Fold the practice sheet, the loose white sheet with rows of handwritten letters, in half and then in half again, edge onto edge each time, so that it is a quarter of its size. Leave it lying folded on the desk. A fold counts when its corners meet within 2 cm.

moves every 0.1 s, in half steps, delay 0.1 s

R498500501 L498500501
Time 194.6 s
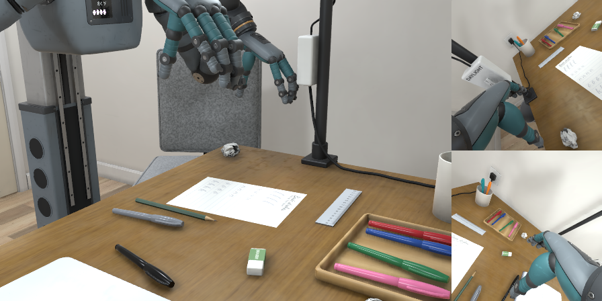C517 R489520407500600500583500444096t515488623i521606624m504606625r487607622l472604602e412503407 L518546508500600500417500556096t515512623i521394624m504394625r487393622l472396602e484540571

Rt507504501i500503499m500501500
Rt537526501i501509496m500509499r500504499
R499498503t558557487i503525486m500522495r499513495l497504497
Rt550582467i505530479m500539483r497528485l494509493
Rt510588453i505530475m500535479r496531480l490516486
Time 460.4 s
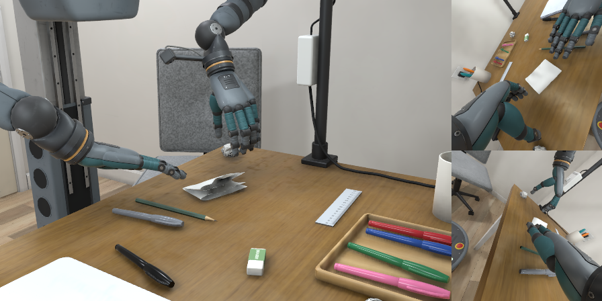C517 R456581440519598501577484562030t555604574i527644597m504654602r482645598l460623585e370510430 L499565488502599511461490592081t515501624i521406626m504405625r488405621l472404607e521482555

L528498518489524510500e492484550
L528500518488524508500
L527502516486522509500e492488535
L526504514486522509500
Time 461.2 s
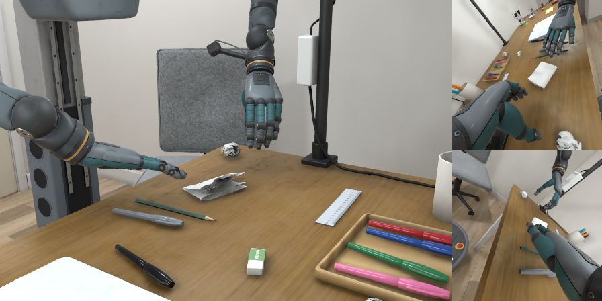C517 R456581440519598501577484562030t555604574i527644597m504654602r482645598l460623585e370510430 L511565494490599495496505600081t515501624i521406626m504405625r488405621l472404607e520472566

L514504511490514507500
L504504509495510504500
hold
hold
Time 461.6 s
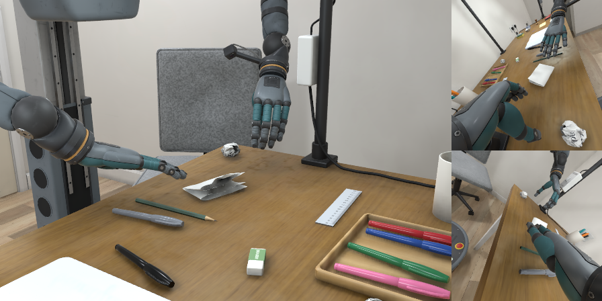C517 R456580440519598501577484562030t555604574i527644597m504654602r482645598l460623585e370510430 L514566496484598489506512599081t515501624i521406626m504405625r488405621l472404607e521470563

hold
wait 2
L497498499
hold
hold
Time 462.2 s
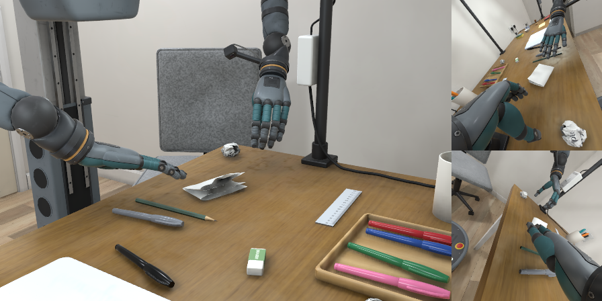C517 R456581440519598501577484562030t555604574i527644597m504654602r482645598l460623585e370510430 L514566495484598490506512599081t515501624i521406626m504405625r488405621l472404607e521470563

hold
R501498502 L496498500504496498500
R504498505498500501500 L492496497505490496500
R507500506496500502500 L489494496506488493500
R507500506496500502500 L488496499508490494500
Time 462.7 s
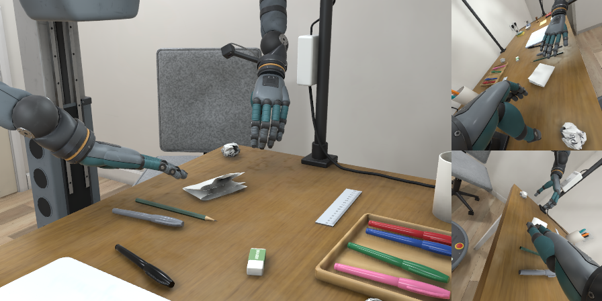C517 R457580440519598501577485562030t555604574i527644597m504654602r482645598l460623585e371510430 L514566495486599491502510600081t515501624i521406626m504405625r488405621l472404607e521470564

R507500506497500504500 L487496495508488494500
R506500504 L485496492507488492500
R507498506496502502500 L481498491507488492500
R507498506 L480498490507486492500e500516496
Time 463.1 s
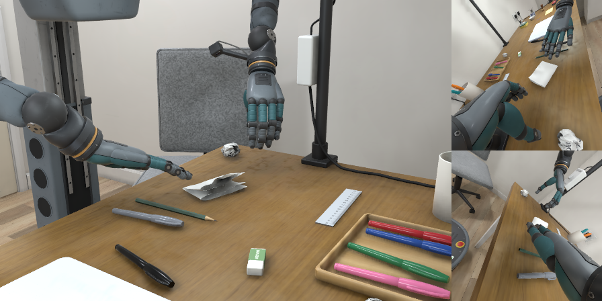C517 R458581441517599499577488562030t555604574i527644597m504654602r482645598l460623585e372512430 L511565494492600496494504600081t515501624i521406626m504405625r488405621l472404607e520472566

R509498505496500502500 L477498489507486492500
R508498503 L475496485507486492500
R506500504498500501500 L473498484508484494500
R506502504496500502500 L471500485508482494500
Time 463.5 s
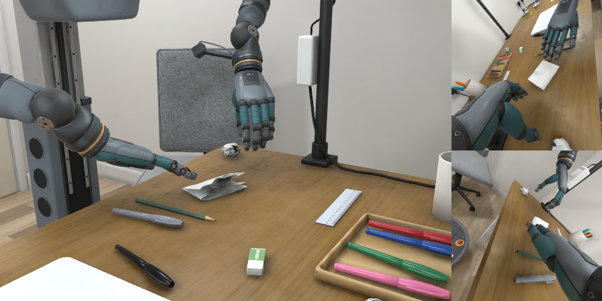C517 R460580441515599496578490562030t555604574i527644597m504654602r482645598l460623585e374513430 L507565491498600501483498599081t515501624i521406626m504405625r488405621l472404607e520476565

R506504504 L470500483508482494500
R504506505 L466500480509482496500
R504508503498500501500 L463502478507482497500
R505510502 L459506475507480497500
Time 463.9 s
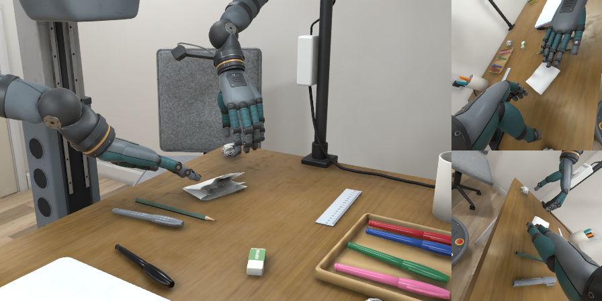C517 R462581442514599495578492562030t555604574i527644597m504654602r482645598l460623585e375515431 L501565487501600508470493595081t515501624i521406626m504405625r488405621l472404607e521481558

R504512503 L455508475505482497500
R503510501 L456508477505482496500
R500510500 L456506477505484496500
R500508500 L459508477505486496500
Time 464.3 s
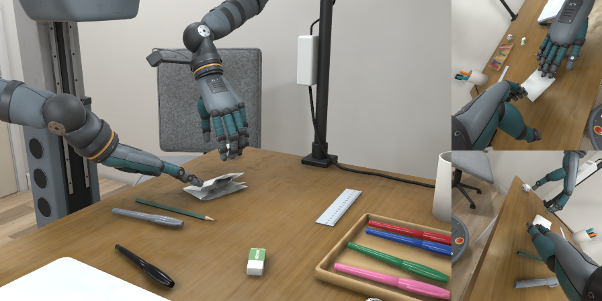C517 R463584442514599494578493562030t555604574i527644597m504654602r482645598l460623585e377516431 L493566482501599512458490590081t515501624i521406626m504405625r488405621l472404607e520489545

R499508503 L461510478505486496500e481528440
R499508503 L461510478503488496500
R499508503 L466512479502492495500
R501506502 L472516482
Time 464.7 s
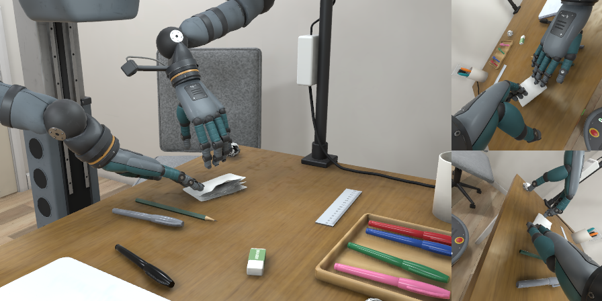C517 R463586442514599494578493562030t555604574i527644597m504654602r482645598l460623585e377517432 L484568477503599516448488584081t515501624i521406626m504405625r488405621l472404607e515496533

R501506502 L481520489499498498500
R498506501 L489522494
R498504501 L495514498500500500500
hold
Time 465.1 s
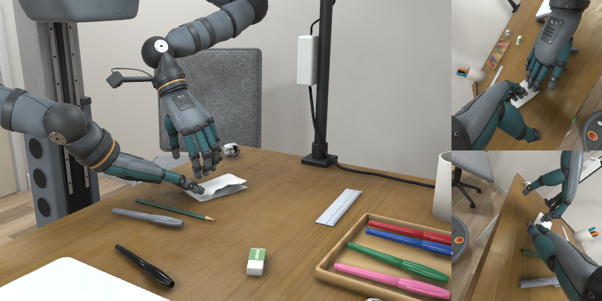C517 R463587442514599494578492562030t555604574i527644597m504654601r482645598l460623585e378518432 L478572473505598517444489582081t515501624i521406626m504405625r488405621l472404607e511501527

hold
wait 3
L502500504
hold
hold
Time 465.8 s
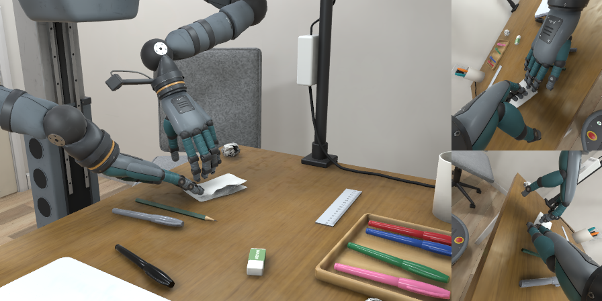C517 R463587442515599494578492562030t555604574i527644596m504654601r482645598l460623585e378518432 L478573473505598517445489583081t515501624i521406626m504405625r488405621l472404607e511501527

hold
R499504503
R499508503
R499510503
R499512503
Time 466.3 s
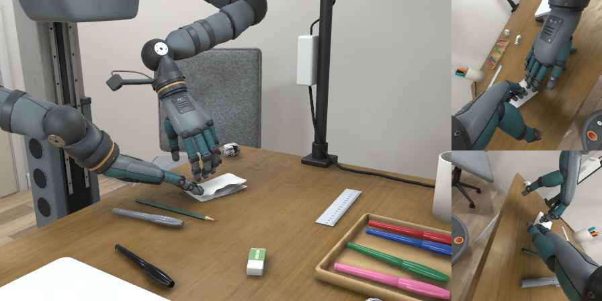C517 R463588442515599495578492562031t555604574i527645595m504655600r482645598l460623585e378518433 L478573473505598517445489583081t515501624i521406626m504405625r488405621l472404607e511501527

R499512503
R499512503
R498512501
R496512502
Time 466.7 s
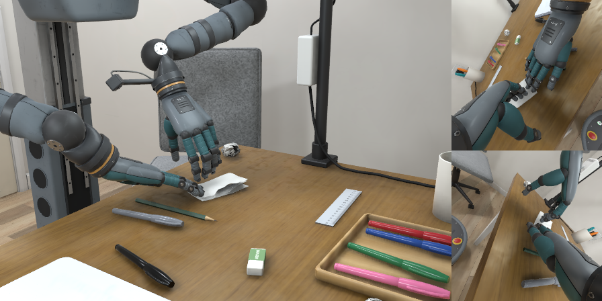C517 R463589442516599495578490562033t555604574i526646593m504657598r482645598l460623585e378518433 L478573473505598517445489583081t515501624i521406626m504405625r488405621l472404607e511501527

R496514502
hold
R496514502
R496514502
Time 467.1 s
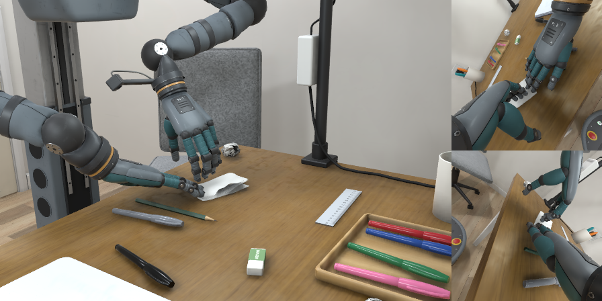C517 R463590442517598496578489562033t555604574i526647592m504657597r482645598l460623585e378519433 L478573473505598517445489583081t515501624i521406626m504405625r488405621l472404607e511501527

R496514502
R496516502
hold
hold
